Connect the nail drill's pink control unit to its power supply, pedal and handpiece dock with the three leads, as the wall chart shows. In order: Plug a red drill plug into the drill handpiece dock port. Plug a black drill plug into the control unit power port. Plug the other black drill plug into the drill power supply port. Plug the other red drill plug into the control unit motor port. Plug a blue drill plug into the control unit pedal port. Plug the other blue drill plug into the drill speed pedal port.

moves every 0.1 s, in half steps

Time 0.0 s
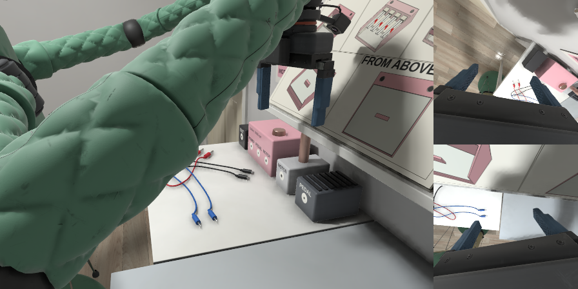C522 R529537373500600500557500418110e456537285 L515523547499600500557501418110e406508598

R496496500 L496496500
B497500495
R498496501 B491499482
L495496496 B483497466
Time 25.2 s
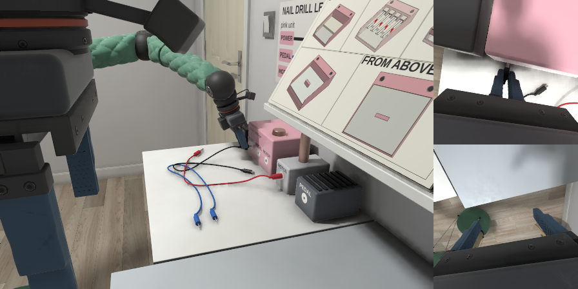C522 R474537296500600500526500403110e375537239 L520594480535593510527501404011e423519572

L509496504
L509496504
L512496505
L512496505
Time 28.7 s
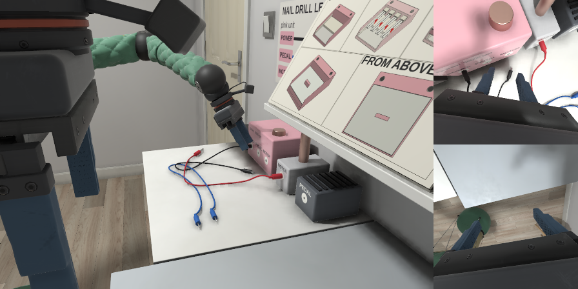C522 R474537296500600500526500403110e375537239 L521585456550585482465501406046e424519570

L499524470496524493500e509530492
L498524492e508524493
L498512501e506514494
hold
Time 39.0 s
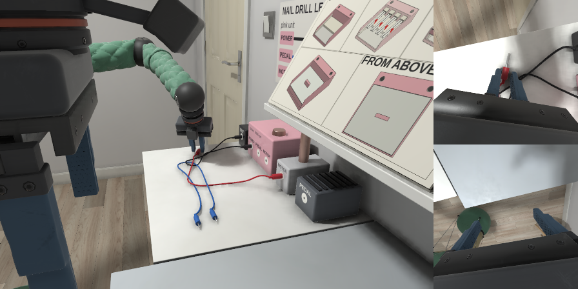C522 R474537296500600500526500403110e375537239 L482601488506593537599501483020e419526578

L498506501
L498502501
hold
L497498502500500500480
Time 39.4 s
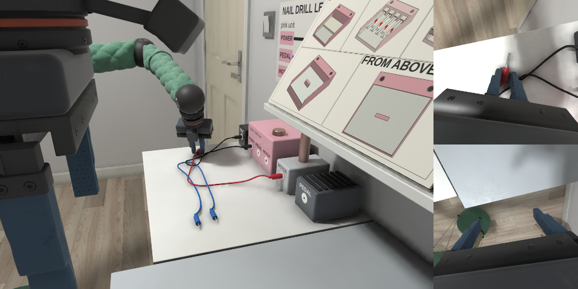C522 R474537296500600500526500403110e375537239 L482602488506593537599500483020e419527577

hold
hold
hold
hold
hold
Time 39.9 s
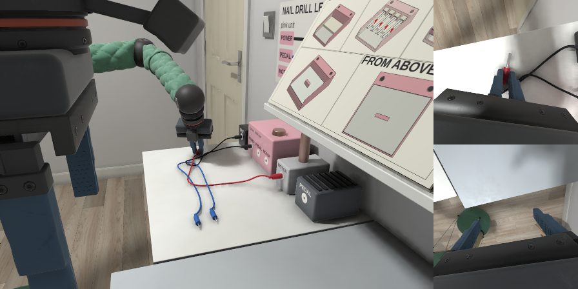C522 R474537296500600500526500403110e375537239 L482602488506593537599501483013e419527578

L497476499
L499454498500502500500
L507440489500510500500
L518442475500520500500
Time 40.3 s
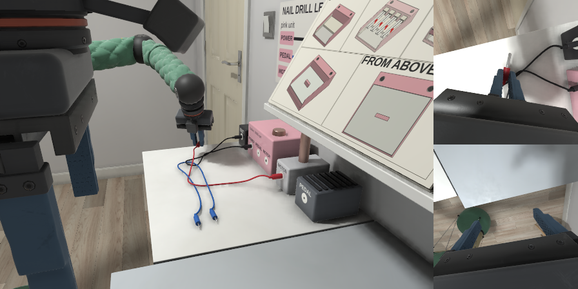C522 R474537296500600500526500403110e375537239 L483593487508593536598501478013e419523577

L536458455500536500500
L553476436500552500500
L561490422499560498500e541490443
L562496419501562497500
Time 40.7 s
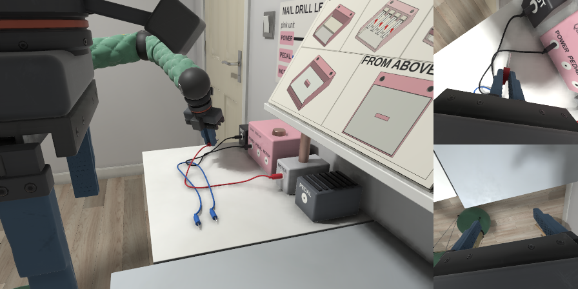C522 R474537296500600500526500403110e375537239 L495589472520593531582501443013e426518568

L560496420499564498500
L561494422499564498500
L563494421499562498500
L562496424499560498500
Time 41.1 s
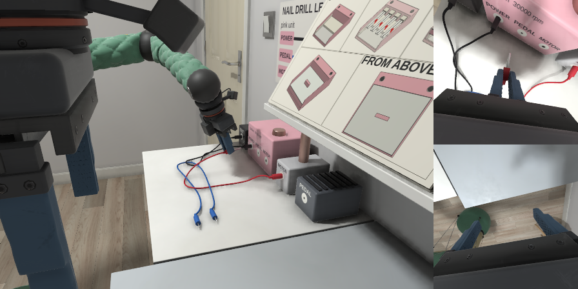C522 R474537296500600500526500403110e375537239 L509589456532593519548501412013e433518558

L554504438499550498500
L545512455499540498500
L536522479499524498500
L528524500
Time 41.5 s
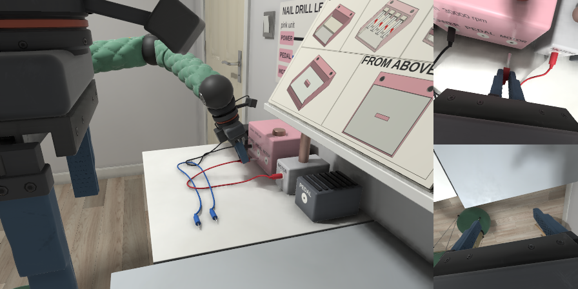C522 R474537296500600500526500403110e375537239 L519592448536593511525501403013e437521551

L521514508
L516502507
L508498505
hold
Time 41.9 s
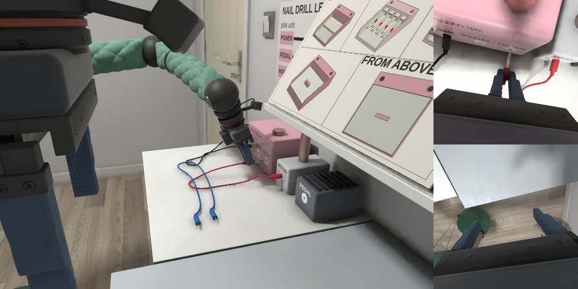C522 R474537296500600500526500403110e375537239 L522594449536593510525501403013e437523551

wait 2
L499496503
L502496503
L505496504
L506496503
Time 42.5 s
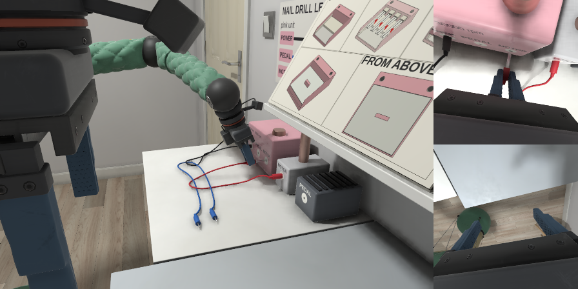C522 R474537296500600500526500403110e375537239 L523594449536593510525501403013e437523551

L509496504
L510496506
L509496507
L510496506
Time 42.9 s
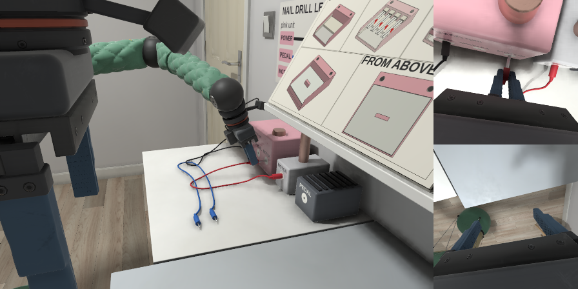C522 R474537296500600500526500403110e375538239 L525594450536593510525501403013e437523550

L510496506
L510496506
L510496506
L512496505
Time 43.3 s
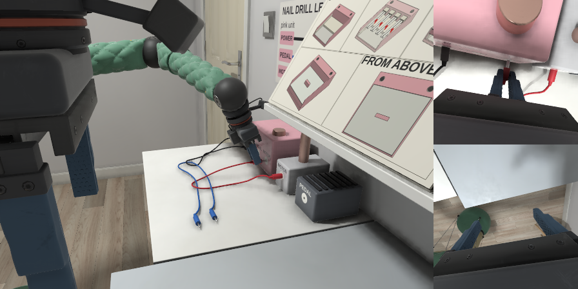C522 R474537296500600500526500403110e375537239 L527594451536593510525501403013e438524549

L512496505
L512496505
L515496505
L517496509
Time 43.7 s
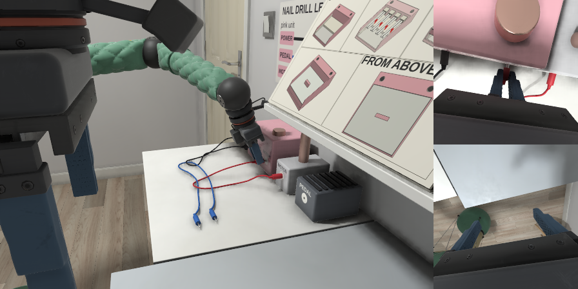C522 R474537296500600500526500403110e375537239 L529594451535593510526501403013e438524548

L514496508
L511496507
L510496506
L510496506
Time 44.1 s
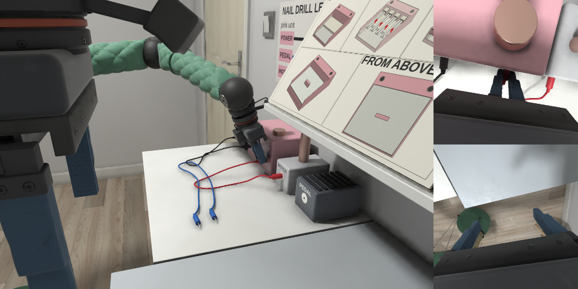C522 R474537296500600500526500403110e375537239 L531594452535593510525501403013e438524548

L512496505
L515496505
L499498503501500497500
hold
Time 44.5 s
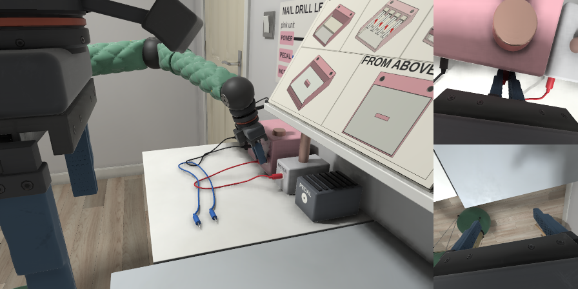C522 R474537296500600500526500403110e375537239 L531594452535593510526501403013e439524548

hold
L499496503
hold
hold
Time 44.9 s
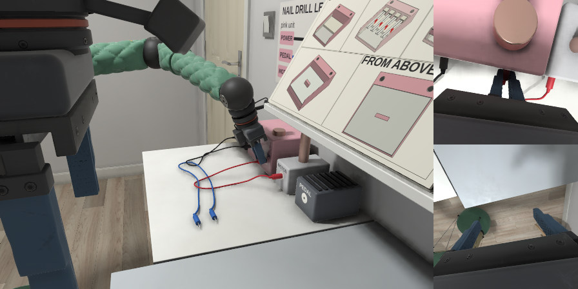C522 R474537296500600500526500403110e375537239 L531594452535593510526501403013e438524548

L498496501500500496500
hold
L496494500
L496494500500500500500
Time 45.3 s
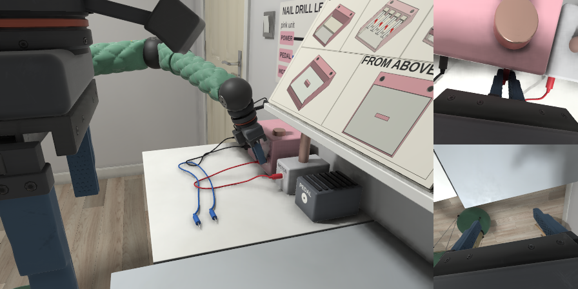C522 R474537296500600500526500403110e375537239 L531594452537593510526500403013e438524549

hold
hold
L496494500500500500523
hold
hold
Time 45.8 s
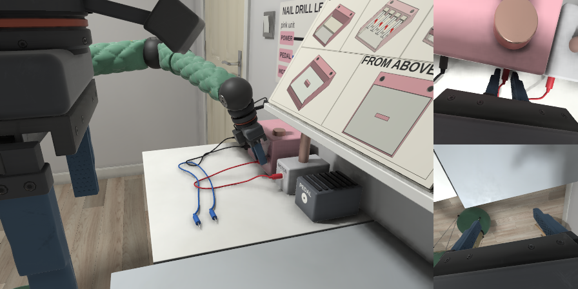C522 R474537296500600500526500403110e375538239 L530594451536593510526500403034e438524549

hold
L494488501
L486468499
L473452486499508498510
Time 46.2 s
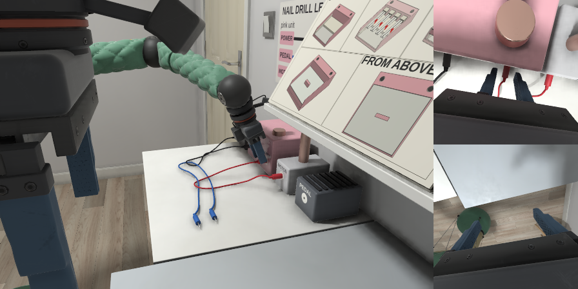C522 R474537296500600500526500403110e375538239 L529591451536593510526500403036e438522549

L462452464500524500500
L455466440500542500500
L449482418500556500500
L445494407500566500500
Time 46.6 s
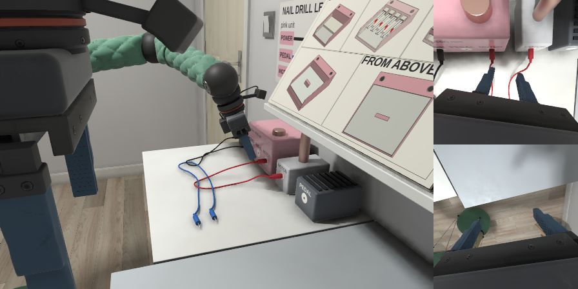C522 R474537296500600500526500403110e375538239 L521584439538592499497500400046e438519549

L442498402500572500500
L443498404500570500500
L440498406498570501500
L437500405498570501500
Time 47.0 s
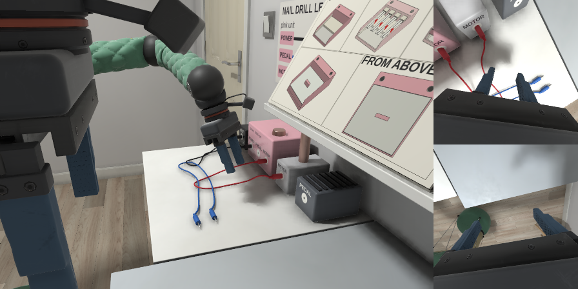C522 R474537296500600500526500403110e375537239 L509584418532593481447501415046e440522544

L435502406500568500500
L443504415500560500500
L455508436500548500500
L470518457498534501500
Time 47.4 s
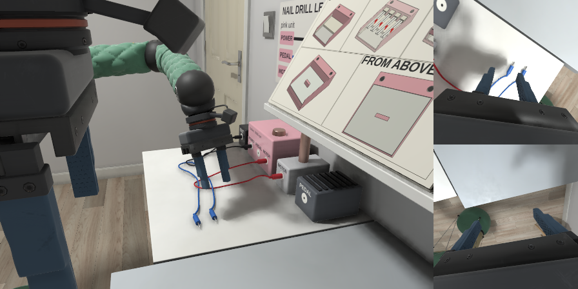C522 R474537296500600500526500403110e375537239 L498586400521593469416501446046e444526536

L487526482
L497522499
L498510504500500500500
hold
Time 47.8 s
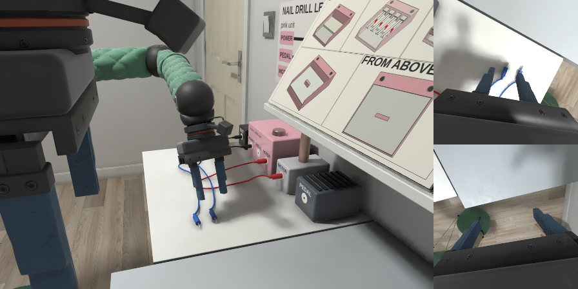C522 R474537296500600500526500403110e375537239 L496590397518593467412500452046e445530534

L498496501
hold
L498506501500500500488
L498522501500498500500
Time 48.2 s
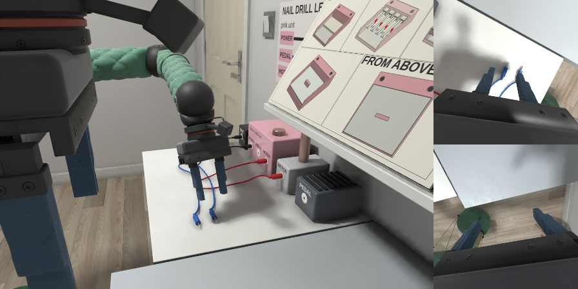C522 R474537296500600500526500403110e375537239 L496591397518593467412500452046e445530534

L498532501
L497530502
L497524502
L498518501
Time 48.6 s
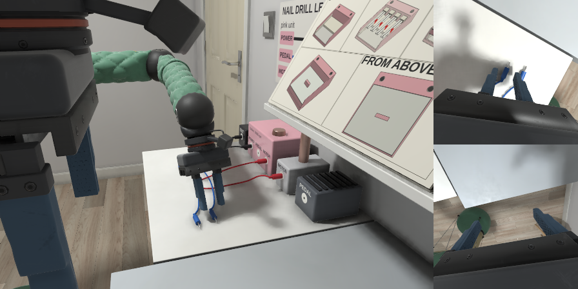C522 R474537296500600500526500403110e375537239 L496598397518593467413500451034e445534534

L498514501
L497510502
L497508502
L498506501
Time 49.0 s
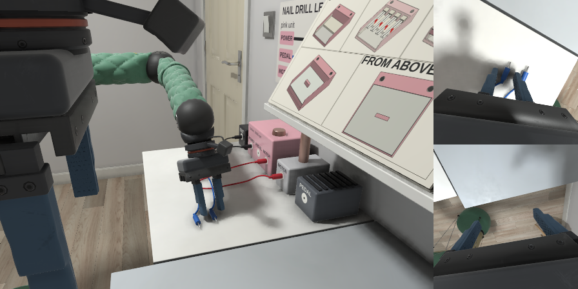C522 R474537296500600500526500403110e375537239 L496601397518593467413500451034e445536534

L498504501
hold
hold
L498496501499498498466
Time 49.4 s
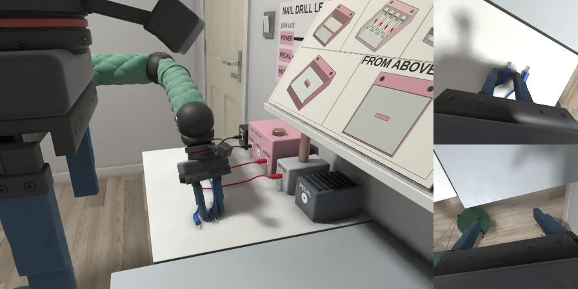C522 R474537296500600500526500403110e375537239 L496602397518593467413500451034e445537534

hold
L498496501500500500500
hold
hold
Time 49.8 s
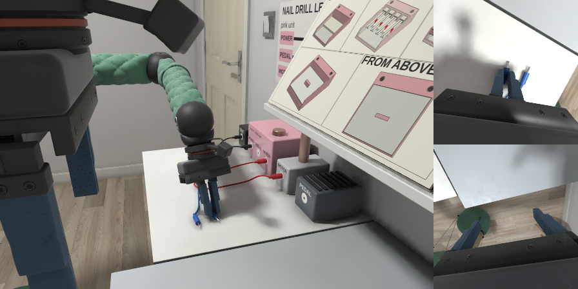C522 R474537296500600500526500403110e375537239 L496602397519593467413500451010e445537534

hold
L497476502
L499454505
L503440517500492500500
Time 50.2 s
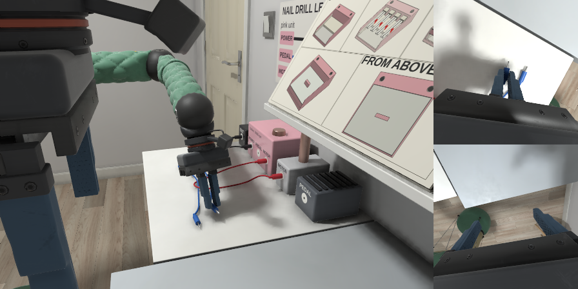C522 R474537296500600500526500403110e375537239 L497596398519593468413500450010e445534534

L508442533500482500500e496464509
L517456560500464500500
L526474587500448500500
L531490603500440500500
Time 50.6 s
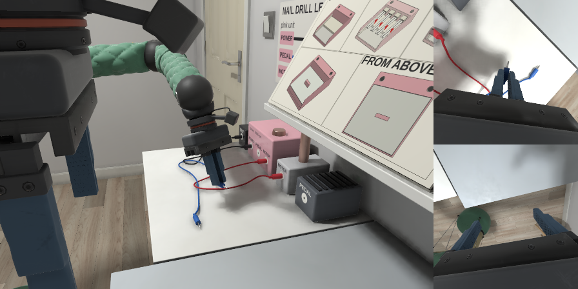C522 R474537296500600500526500403110e375537239 L501589413528593475432500427010e441526542

L533492606500438500500
L530494605501440502500
L530494605501440502500
L530494605502440499500
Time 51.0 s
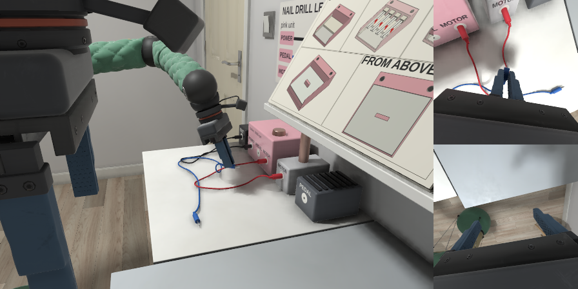C522 R474537296500600500526500403110e375537239 L508588435535593489471500404010e435523554

L531496607502440499500
L531498607500438500500
L528500602500440500500
L527508584502452499500
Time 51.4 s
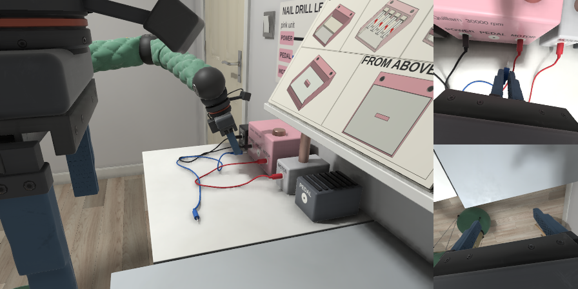C522 R474537296500600500526500403110e375537239 L514588457537593505515500401010e431522562

L526514564502466499500
L525522539500482500500
L525524518500494500500
L521514508
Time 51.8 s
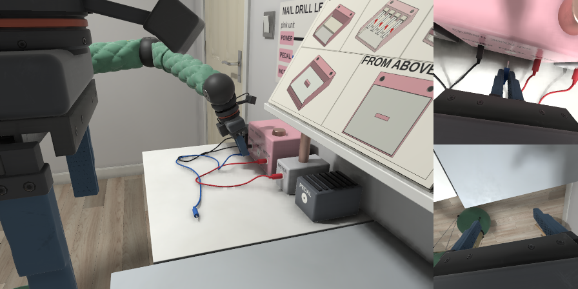C522 R474537296500600500526500403110e375537239 L520594464535593510527500404010e430525563

L516502504
hold
L499496503
hold
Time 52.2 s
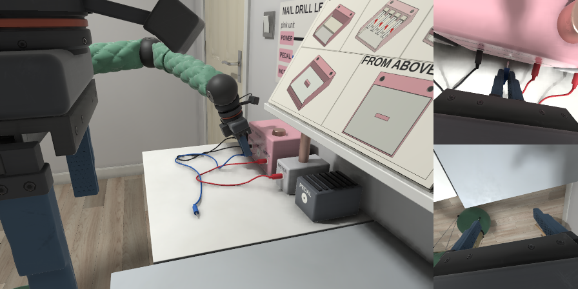C522 R474537296500600500526500403110e375537239 L522594465536593510527500404010e430525562

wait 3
L498498501
L500498500
L504498500501500497500
L508496502
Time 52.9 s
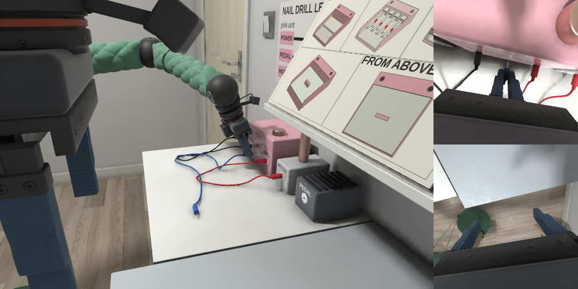C522 R474537296500600500526500403110e375537239 L523594465536593511527500404010e431525562

L509496504
L509496504
L509498504
L509498504
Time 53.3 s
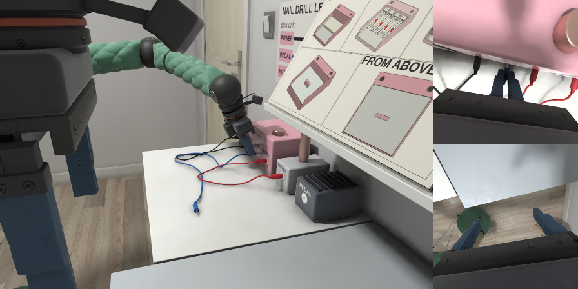C522 R474537296500600500526500403110e375537239 L525594465536593511527501404010e431525561

L511498503
L512498505
L512498505
L512498505
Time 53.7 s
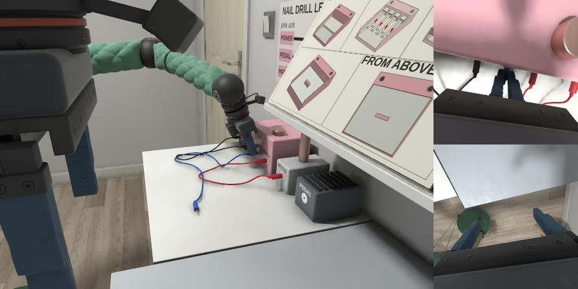C522 R474537296500600500526500403110e375537239 L526594466536593511527501404010e432525560

L512498505
L509498504
L512498505
L515498505
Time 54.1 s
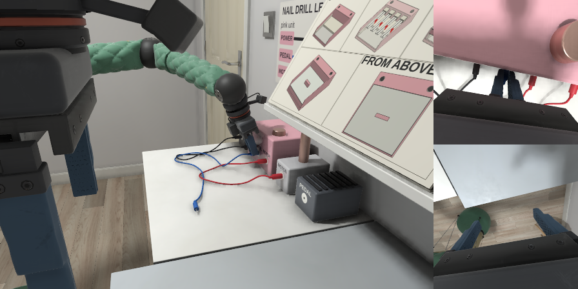C522 R473537296500600500526500403110e375537239 L527594466534593511527501404010e432526560

L498498501501500497500
L498498501500500496500
hold
hold
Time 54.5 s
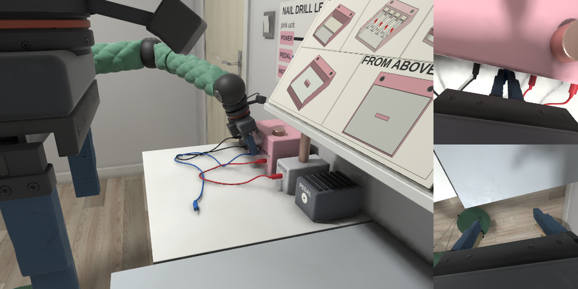C522 R474537296500600500526500403110e375537239 L527594466535593511527501404010e432525560

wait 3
L497498499
hold
L497496499499500498500
hold
hold
L496496500499500498526
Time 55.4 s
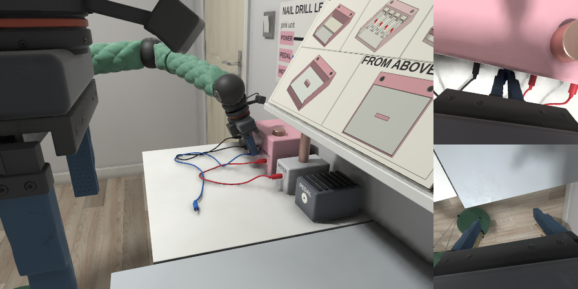C522 R474537296500600500526500403110e375537239 L527594466536593511527501404010e432525561

hold
hold
hold
hold
hold
